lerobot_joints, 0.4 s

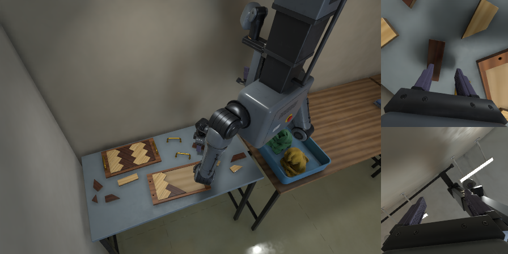R joints -34 7 0 139 -2 66 -1, 267 -229 557, 17 13 98, -8 99 -12, 94. L joints -2 16 -53 107 62 -98 23, 294 97 51, 0 1 -100, -52 85 0, 52. Torso joints 511. Camera -336 798 1305, 48 -46 -75, -66 -75 4
{"right_j1.pos": -34.5, "right_j2.pos": 7.3, "right_j3.pos": 0.4, "right_j4.pos": 138.6, "right_j5.pos": -2.0, "right_j6.pos": 66.0, "right_j7.pos": -1.1, "right_grip.pos": 100, "left_j1.pos": -1.9, "left_j2.pos": 15.6, "left_j3.pos": -52.7, "left_j4.pos": 107.4, "left_j5.pos": 62.3, "left_j6.pos": -98.4, "left_j7.pos": 23.3, "left_grip.pos": 56, "t1.pos": 511.0}

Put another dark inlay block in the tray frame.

{"right_j1.pos": -34.5, "right_j2.pos": 7.4, "right_j3.pos": 0.5, "right_j4.pos": 138.6, "right_j5.pos": -2.1, "right_j6.pos": 66.0, "right_j7.pos": -1.1, "right_grip.pos": 100, "left_j1.pos": -1.4, "left_j2.pos": 9.9, "left_j3.pos": -51.2, "left_j4.pos": 101.4, "left_j5.pos": 61.1, "left_j6.pos": -96.0, "left_j7.pos": 22.5, "left_grip.pos": 56, "t1.pos": 511.0}
